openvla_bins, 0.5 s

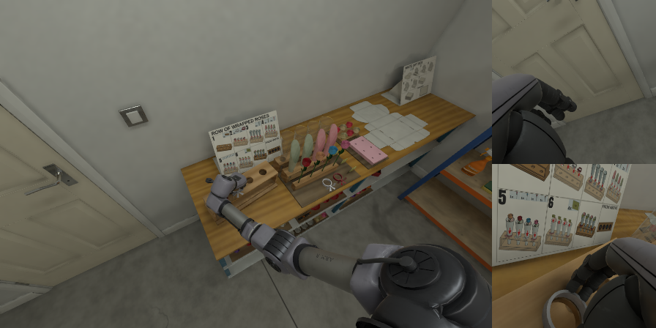R -56 115 935, -3 58 81, 49 -70 52, 46, tips 15 17 124, 23 78 125, 5 77 125, -12 42 57, -28 39 53. L -475 528 464, 0 62 79, 74 53 -41, 96, tips 15 12 123, 26 -105 124, 5 -106 125, -16 -106 122, -40 -102 103. Base. Head -48 52. Camera 944, 0 -62 -79

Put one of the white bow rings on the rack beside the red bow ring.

128 128 127 128 128 128 169 128 115 128 129 140 129 128 139 129 128 128 131 128 128 130 128 128 128 128 128 128 255 128 128 128 128 128 128 128 128 128 128 128 128 128 128 128 128 128 128 128 128
